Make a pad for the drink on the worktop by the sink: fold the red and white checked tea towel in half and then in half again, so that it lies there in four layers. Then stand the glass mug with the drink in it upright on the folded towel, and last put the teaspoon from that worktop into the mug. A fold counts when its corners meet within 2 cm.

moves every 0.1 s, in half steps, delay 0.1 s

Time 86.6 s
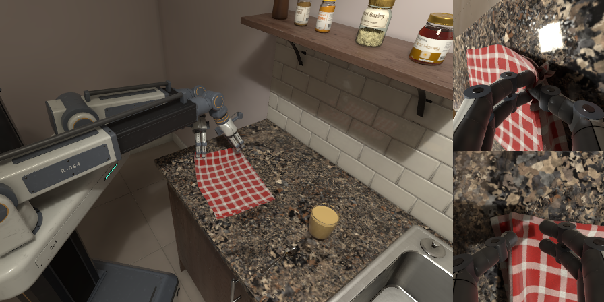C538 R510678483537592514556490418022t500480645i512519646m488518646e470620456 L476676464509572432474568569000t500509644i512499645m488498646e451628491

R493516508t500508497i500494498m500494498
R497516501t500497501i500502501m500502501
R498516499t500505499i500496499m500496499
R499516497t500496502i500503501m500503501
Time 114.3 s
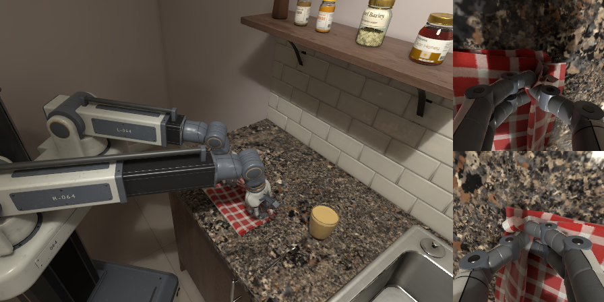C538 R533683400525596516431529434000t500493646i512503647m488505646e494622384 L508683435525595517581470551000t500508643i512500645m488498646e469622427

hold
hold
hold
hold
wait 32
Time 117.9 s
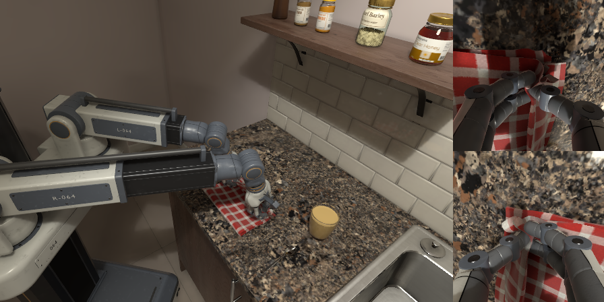C538 R533683400525596516431529434000t500493646i512503647m488505646e494622384 L509683435525595517581470551000t500508643i512500645m488498646e469622427

hold
hold
hold
hold
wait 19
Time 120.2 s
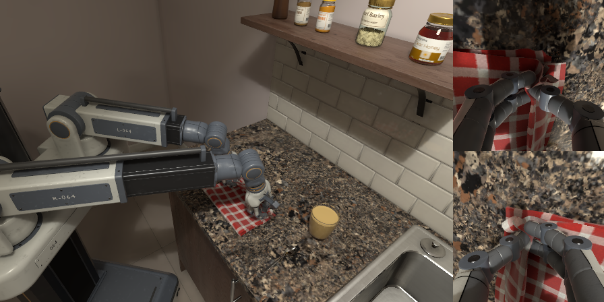C538 R533683400525596516431529434000t500493646i512503647m488505646e494622384 L509683435525595517581470551000t500508644i512500645m488498646e469622427

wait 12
Rt500531478i500474484m500477486 Lt500474483i500519488m500522487
Rt500517489i500489492m500490493 Lt500486492i500506495m500508494
Rt500495498i500509498m500508499 Lt500505500i500487501m500489500
Rt500483500i500519500m500517501 Lt500515502i500478502m500480501
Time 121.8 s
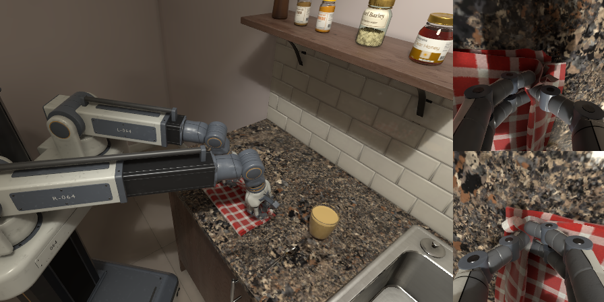C538 R533683400525596516431529434000t500493645i512505646m488507645e494622384 L508683435524595517581470551000t500508643i512497645m488496645e469622427

R498496499t500481500i500520500m500519501 Lt500518503i500478502m500479502
Rt500484501i500516501m500514501 Lm500485501
Rt500494500i500506500m500506500 Lt500505500i500494500m500494500
Rt500500501m500501500 Lt500501500
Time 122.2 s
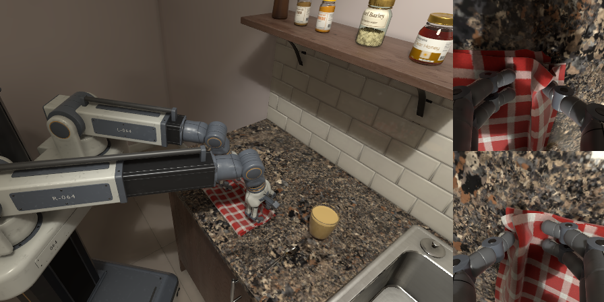C538 R533683400525596516431529434031t500475645i512524646m488524646e494622384 L508683435525595517581470551030t500525645i512477646m488477646e469622427

hold
Rt500501500
R498496499 L498496499i500500501
hold
R498494499 L498494499
L498494499
R498490499 L498490499
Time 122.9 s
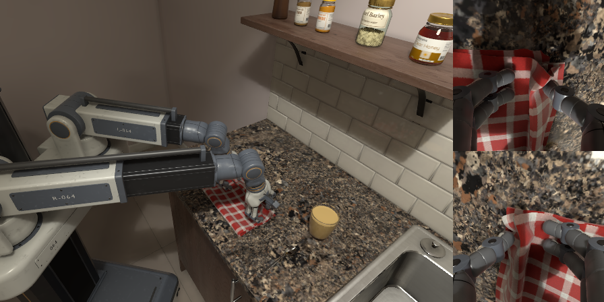C538 R533682400525596516431529434031t500476645i512523646m488524646e494622384 L509682435525595517581470551030t500525646i512477647m488477646e469622427

R498484499 L498486499
R497476501 L497478501
R497468501 L497466501
R497460501 L498458499
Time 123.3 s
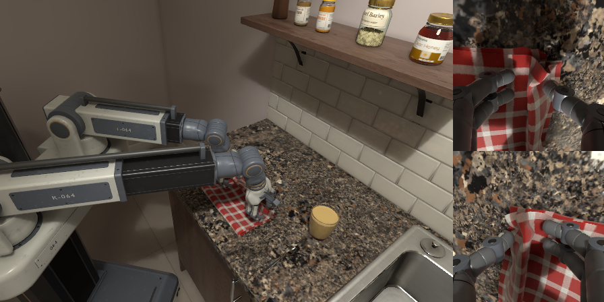C538 R533679400525596516431529434031t500476645i512523646m488524646e494618384 L508679435525595517581470551031t500525646i512477647m488477646e468618427

R498458499 L498460499
R498464499 L498464499
R498474499 L498474499
R498482499 L498482499
